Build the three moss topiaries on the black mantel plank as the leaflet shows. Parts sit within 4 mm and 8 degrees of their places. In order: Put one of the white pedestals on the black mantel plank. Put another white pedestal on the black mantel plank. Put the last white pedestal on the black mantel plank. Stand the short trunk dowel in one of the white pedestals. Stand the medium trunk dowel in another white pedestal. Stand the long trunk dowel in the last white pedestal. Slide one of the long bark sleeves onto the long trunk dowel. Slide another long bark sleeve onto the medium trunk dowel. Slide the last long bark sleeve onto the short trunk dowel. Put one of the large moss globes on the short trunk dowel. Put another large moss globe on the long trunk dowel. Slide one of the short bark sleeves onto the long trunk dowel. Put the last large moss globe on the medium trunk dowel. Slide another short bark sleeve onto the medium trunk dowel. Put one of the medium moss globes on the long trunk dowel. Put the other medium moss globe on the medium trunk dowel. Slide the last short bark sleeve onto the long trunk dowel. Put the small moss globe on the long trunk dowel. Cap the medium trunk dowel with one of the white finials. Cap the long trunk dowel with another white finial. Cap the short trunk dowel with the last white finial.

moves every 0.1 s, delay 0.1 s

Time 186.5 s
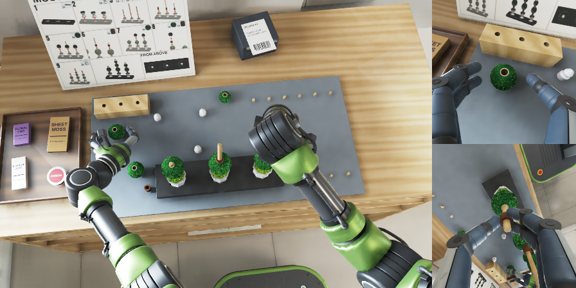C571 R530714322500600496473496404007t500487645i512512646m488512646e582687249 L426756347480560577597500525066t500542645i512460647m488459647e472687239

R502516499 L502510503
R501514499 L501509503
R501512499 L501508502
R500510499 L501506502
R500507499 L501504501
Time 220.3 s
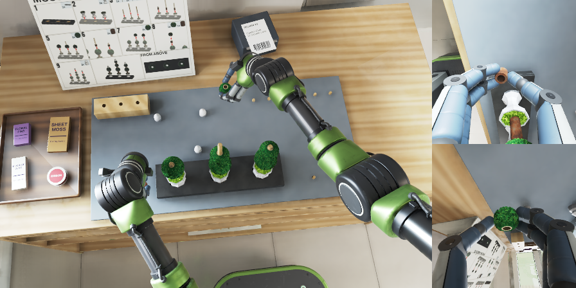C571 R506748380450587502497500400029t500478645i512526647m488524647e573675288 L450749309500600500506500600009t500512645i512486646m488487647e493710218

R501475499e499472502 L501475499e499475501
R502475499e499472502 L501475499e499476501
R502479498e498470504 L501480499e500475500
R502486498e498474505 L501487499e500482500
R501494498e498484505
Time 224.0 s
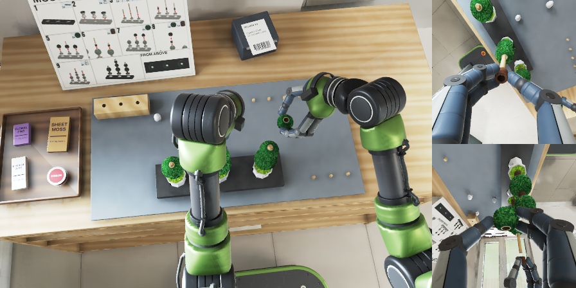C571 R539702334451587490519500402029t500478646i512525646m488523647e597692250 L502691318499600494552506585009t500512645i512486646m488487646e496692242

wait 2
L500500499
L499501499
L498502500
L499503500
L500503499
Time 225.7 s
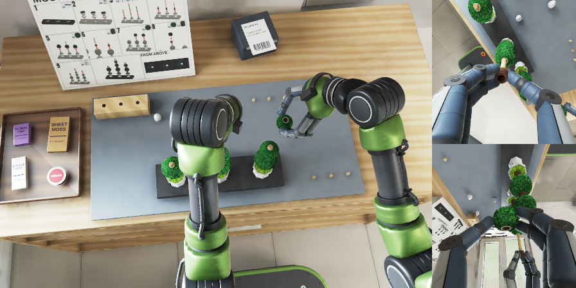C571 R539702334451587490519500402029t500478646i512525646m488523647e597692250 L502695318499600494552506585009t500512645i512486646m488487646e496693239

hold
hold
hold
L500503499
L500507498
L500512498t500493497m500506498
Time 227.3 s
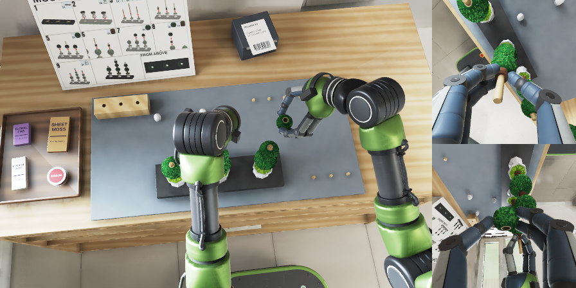C571 R539702334451587490519500402029t500478646i512525646m488523647e597692250 L501708318499600494552506585008t500512645i512486646m488488646e496694232

hold
Lt500497499i500502499m500503499
Lt500501500i500501500m500501500
Lt500502500i500499500m500498500
Lt500503500i500497500m500497500
Lt500503500i500496500m500496500
L500499499t500509500i500491500m500491500
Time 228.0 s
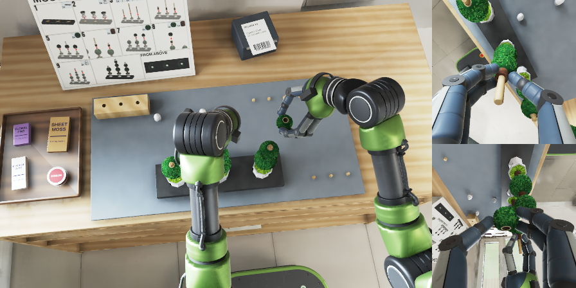C571 R539702334451587490519500402029t500478646i512525646m488523647e597692250 L501708318499600494552506585013t500515645i512484646m488485646e496695232

Lt500513500i500488500m500488500
Lt500511500i500492500
Li500496501
hold
R500498499 L498499501
R499496498500501500500 L493497504
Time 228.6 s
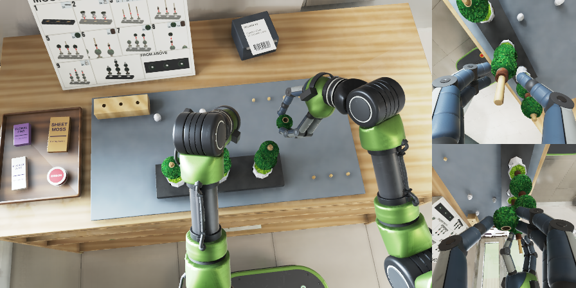C571 R539702334451587490519500402029t500478646i512525646m488523647e597692250 L501708318499600494552506585038t500528645i512473647m488473646e496694232

R496494497500502500500 L486496509500501500500
R494492496500504500500 L480496513501504500500
R493490495500504500500 L478498516501508500500
R492489494500504500500 L481502517501513500500
R491489494500504500500 L486504517502517500500
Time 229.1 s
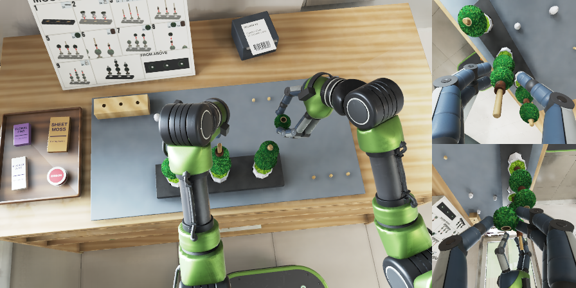C571 R537699333451587492515500401029t500478646i512525646m488523647e596692250 L494707323499600495558505581038t500528645i512473647m488473646e494693238

R491489494500505500500 L490506515502518500500
R490489494500505500500 L492506513502519499500
R487488493500506500500 L493507512502519499500
R484488491500507500500 L493508513502519499500
R481488488500508500500 L494510512501519499500
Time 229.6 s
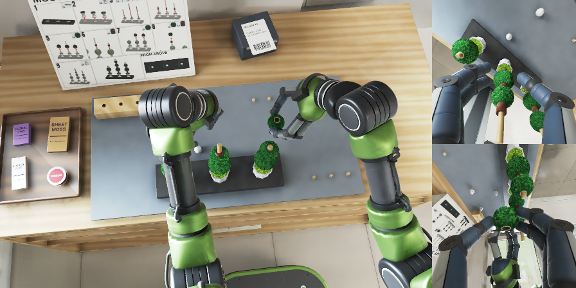C571 R532694331450587496508500400029t500478646i512525646m488523647e594692250 L490710330499600497577503564038t500528645i512473647m488473646e491691243

R479488487500509500500 L494512512501519499500
R477488486500509500500 L494514510501519499500
R477490486500510500500 L495518508502519499500
R477490487500510500500 L496524506501520499500
R477491487500509500500 L498531504501520500500
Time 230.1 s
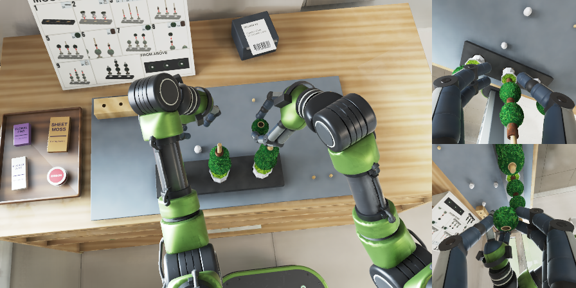C571 R523689325450587503494500400029t500478646i512525646m488523647e589692248 L487716335500600499593501537038t500528645i512473647m488473646e489688249

R475491487500509501500 L499536504500520500500
R475494487500508500500 L500540502500520500500
R475497488500507500500 L500544501500519500500
R478500489500505500500 L500544500501516500500
R481503491500503500500 L501542499501512500500
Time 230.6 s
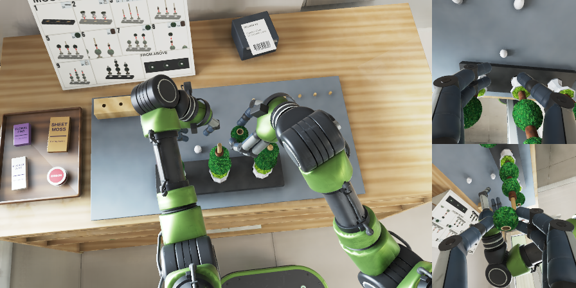C571 R510686320451587510479500402029t500478646i512525646m488523647e582690248 L486735337500600500600500504038t500528645i512473647m488473646e488686253

R484504493500502500500 L501536499500507500500
R487505496 L501531499500504501500
R489505497 L501525499
R493503498 L501518498501501500500
R496502498 L501511498501501500500
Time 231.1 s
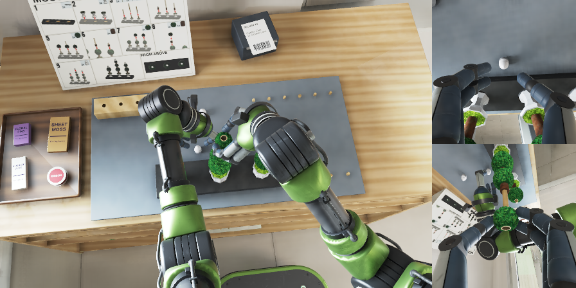C571 R503689318452587511476500403029t500478646i512525646m488523647e579689247 L486751337500600500600500494038t500528645i512473647m488473646e487685255

R498500498
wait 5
R502499499 L501499500
hold
hold
R502500499
hold
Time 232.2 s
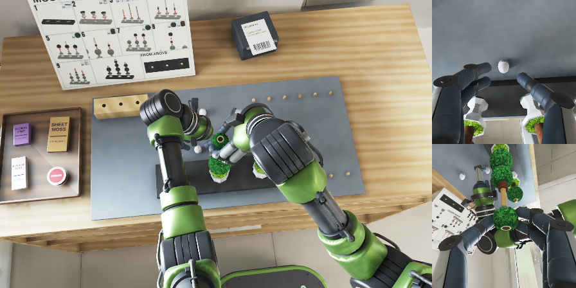C571 R502689317452587511477500403029t500478646i512525646m488523647e579689247 L486753337500600500600500493038t500528645i512473647m488473646e487685255

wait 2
R501500499
R501502499
R501504500
R501504500
R501503500
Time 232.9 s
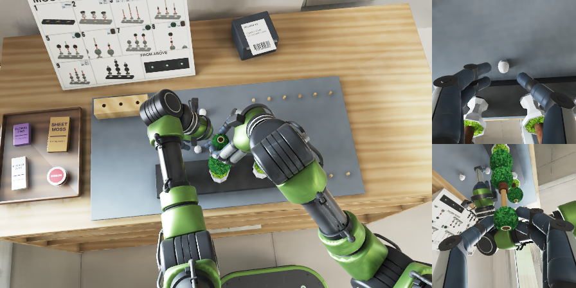C571 R502690318452587511477500403029t500478646i512525646m488523647e580690247 L486753337500600500600500493038t500528645i512473647m488473646e487685255

R501503499
R501503499
R501503498
R501503498
R501504499
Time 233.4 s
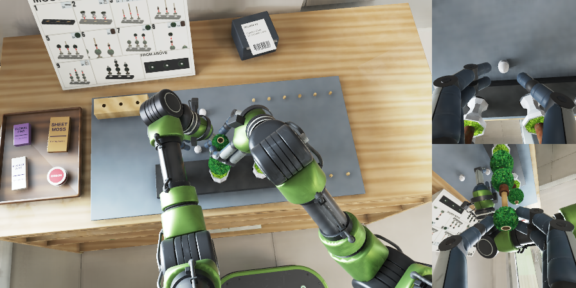C571 R502692318451587511477500403029t500478646i512525646m488523647e580690246 L486753337500600500600500493038t500528645i512473647m488473646e487685255

R501505499
R501505499
R502504499
hold
hold
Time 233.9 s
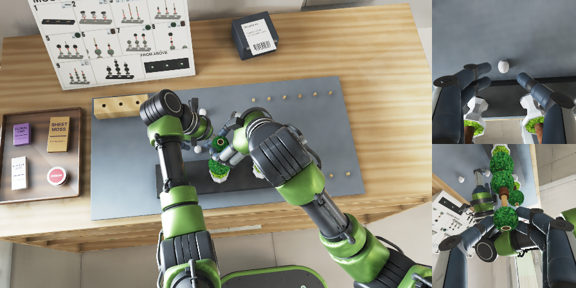C571 R502694318452587511477500403029t500478646i512525646m488523647e581690245 L486753337500600500600500493038t500528645i512473647m488473646e487685255

hold
R501502499
R500505499
R500510499
R500513499
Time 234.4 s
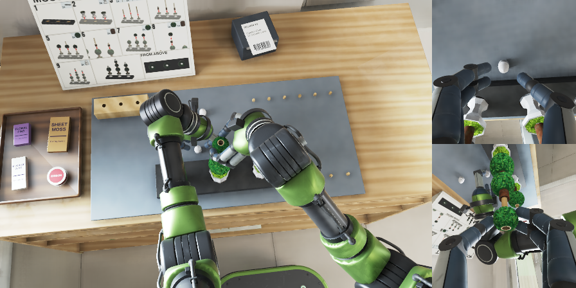C571 R502696318452587511477500403029t500478646i512525646m488523647e582691245 L486753337500600500600500493038t500528645i512473647m488473646e487685255

R501513499
R501512498
R501509499
R501506499501500501500
hold
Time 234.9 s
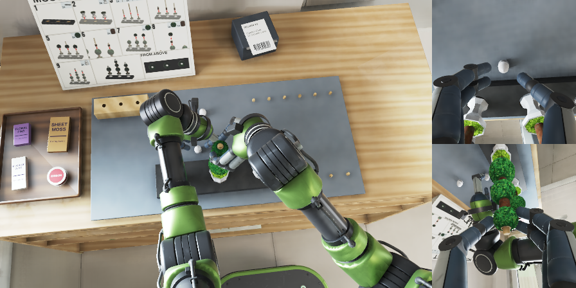C571 R502701318451587511477500403029t500478646i512525646m488523647e583691243 L486753337500600500600500493038t500528645i512473647m488473646e487685255

R501501499
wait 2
Rt500503499i500498500m500498499
Rt500500501i500500501m500499500
Rt500498500i500502500m500502500
Rt500497500i500503500m500503500
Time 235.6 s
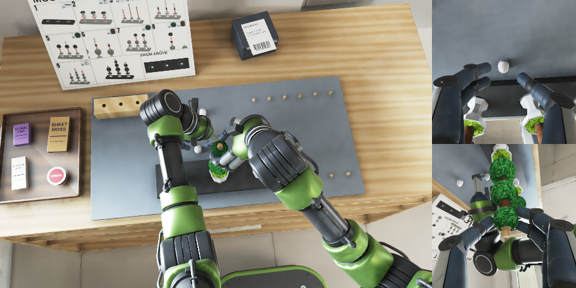C571 R502702318451586512477500403030t500477646i512526647m488524647e584692243 L486753337500600500600500493038t500528645i512473647m488473646e487685255

Rt500496500i500504500m500504500
Rt500491500i500508500m500508500
Rt500488500i500510500m500510500
Ri500506500
Ri500503500
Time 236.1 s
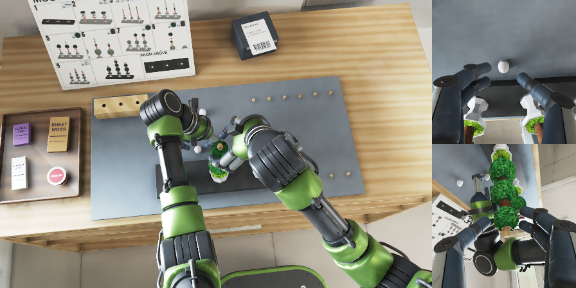C571 R502702318451586512477500403046t500469646i512533647m488531647e584692243 L486753337500600500600500493038t500528645i512473647m488473646e487685255

hold
hold
hold
R504497498
R508492497 L501500499
R516487497 L502502499
